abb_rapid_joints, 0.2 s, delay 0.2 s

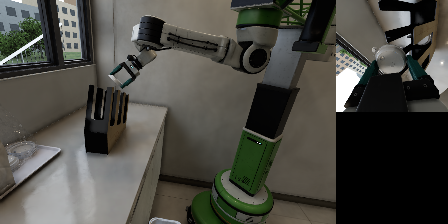R joints 31 99 99 90 -50 -91 18, 621 -557 316, 71 -27 -65, -36 67 -66, 82. Torso joints 564. Camera 979 326 512, -60 -71 -37, -78 61 9
MoveAbsJ [31.3,98.5,98.7,89.5,-50.3,-91.0,17.6], vmax, fine, tool0;
g_MoveTo 81.7;
Set_torso [564.0];

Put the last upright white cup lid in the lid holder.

MoveAbsJ [30.6,96.5,100.3,90.4,-48.2,-90.8,16.1], vmax, fine, tool0;
g_MoveTo 79.9;
